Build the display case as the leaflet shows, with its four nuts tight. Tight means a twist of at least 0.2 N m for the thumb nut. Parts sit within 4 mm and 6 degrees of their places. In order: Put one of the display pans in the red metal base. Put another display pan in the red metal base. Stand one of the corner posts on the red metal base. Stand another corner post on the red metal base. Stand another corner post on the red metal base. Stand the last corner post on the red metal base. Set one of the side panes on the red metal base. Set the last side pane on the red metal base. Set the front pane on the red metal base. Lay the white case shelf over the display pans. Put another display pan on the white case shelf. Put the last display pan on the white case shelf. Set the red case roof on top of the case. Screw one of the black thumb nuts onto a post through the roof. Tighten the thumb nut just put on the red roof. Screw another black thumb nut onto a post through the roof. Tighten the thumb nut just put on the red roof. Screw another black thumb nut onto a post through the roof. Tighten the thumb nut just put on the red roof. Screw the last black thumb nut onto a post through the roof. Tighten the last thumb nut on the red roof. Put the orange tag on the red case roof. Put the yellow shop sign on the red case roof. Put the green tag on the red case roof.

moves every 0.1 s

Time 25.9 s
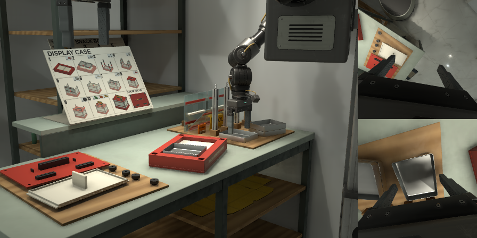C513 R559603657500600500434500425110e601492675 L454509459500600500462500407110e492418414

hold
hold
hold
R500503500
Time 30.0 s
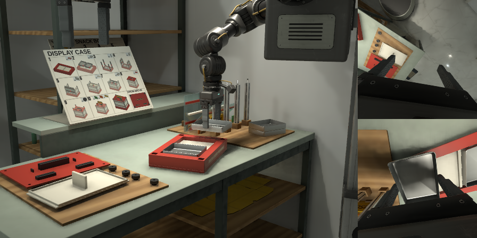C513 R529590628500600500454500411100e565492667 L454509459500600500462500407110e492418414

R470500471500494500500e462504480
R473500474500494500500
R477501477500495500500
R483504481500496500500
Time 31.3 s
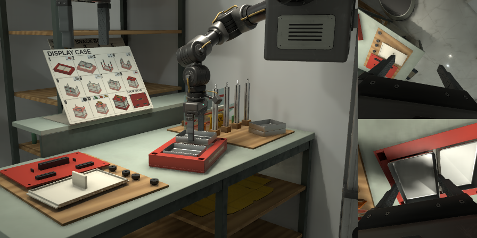C513 R514597612500600500464500407100e547499654 L454509459500600500462500407110e492418414

hold
R500501501
R499503502499501500500
R499506502
R499506502
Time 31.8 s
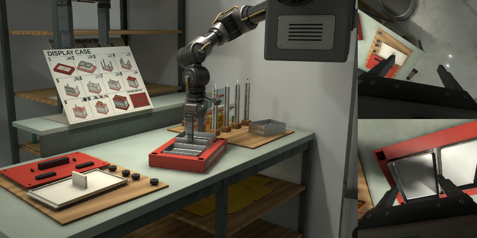C513 R514598613500600499463499407100e548500655 L454509459500600500462500407110e492418414

R499506500
R499506500
R500507500
R500506500
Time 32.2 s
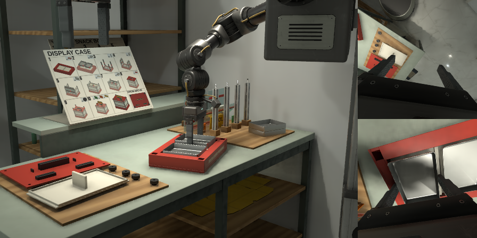C513 R514601613500600499463499407100e548501654 L454509459500600500462500407110e492418414

R500504500
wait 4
R500502500
hold
R500502500499500500514
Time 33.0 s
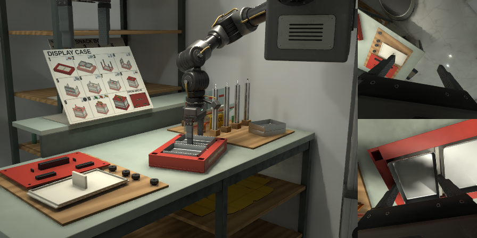C513 R514602613500600500463500407100e547502653 L454509459500600500462500407110e492418414

R500502500499500500507
hold
hold
hold
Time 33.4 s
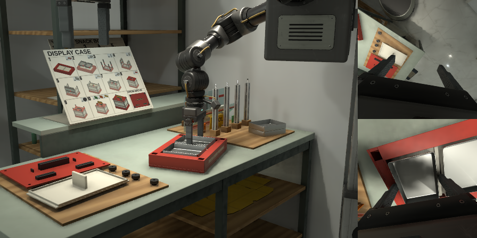C513 R513602613500600500463500407106e547502653 L454509459500600500462500407110e492418414

hold
R501496501
R501489502e501490505
R501480502499500501503e500484506
R501474502500499500495
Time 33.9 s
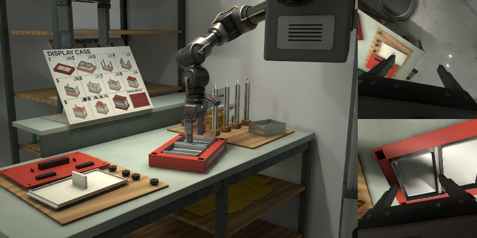C513 R514598613500600500463500407109e547499655 L454509459500600500462500407110e492418414

R503469505500496500500
R505468509500493500500
R506470512500491500496
R506472514500489499500
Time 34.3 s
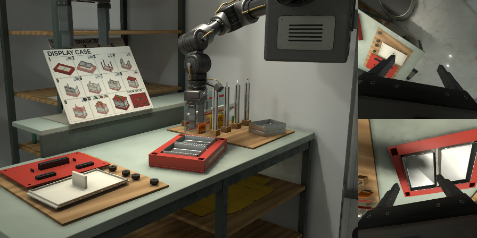C513 R515586616499600500471500404098e550490659 L454509459500600500462500407110e492418414

R506471518500485499494
R507469520500483500500
R510466523500482500494e520470515
R512466524500482500500e520463514
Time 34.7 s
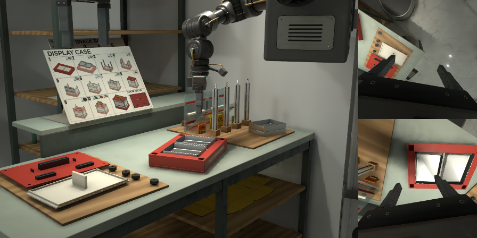C513 R518574624500600500492500400086e556481665 L454509459500600500462500407110e492418414

R512465525500481500494e523464513
R510466526500481499500e523468511
R509467526500481499494e524471510
R510471526500482499500e524473508
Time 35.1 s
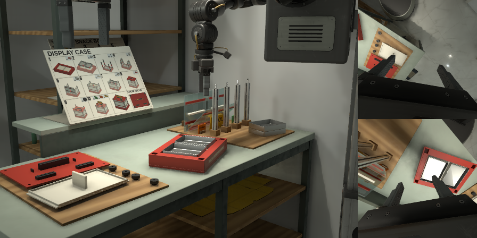C513 R522560634500600500518500402074e566467669 L454509459500600500462500407110e492418414

R510474526500482500494e526478508
R511480527500482500500e525486507
R512484529500482500494
R513488531501483500500e526491506
